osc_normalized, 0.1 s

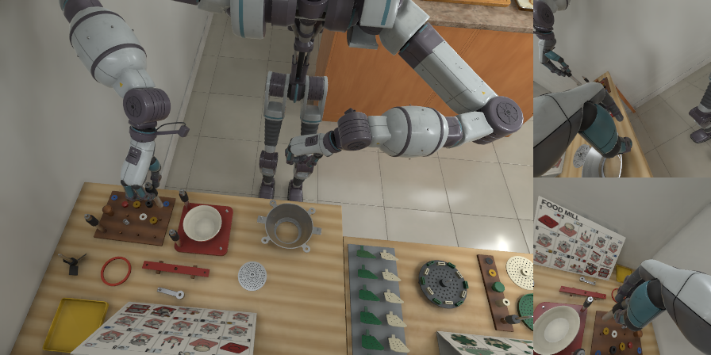R 609 -407 309, -1 0 -100, 93 -38 -1, 16, tips 21 38 153, 33 73 155, 9 76 154. L 414 23 226, -2 -2 -100, 2 100 -2, 23, tips 21 -28 153, 22 -88 154, 9 -54 93. Base. Camera 996 -63 1113, -50 -2 -87, -10 99 3

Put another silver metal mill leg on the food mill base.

[-0.038, 0.129, -0.034, 0.000, 0.004, 0.017, 0.98, 0.000, 0.000, 0.000, 0.000, 0.000, 0.000, 0.000, 0.000, 0.000, 0.000, 0.000, 0.000, 0.000, 0.000, 0.000, 0.61, 0.000, 0.000, 0.000, 0.000, 0.000, 0.000, 0.000, 0.000, 0.000, 0.000, 0.000, 0.000]
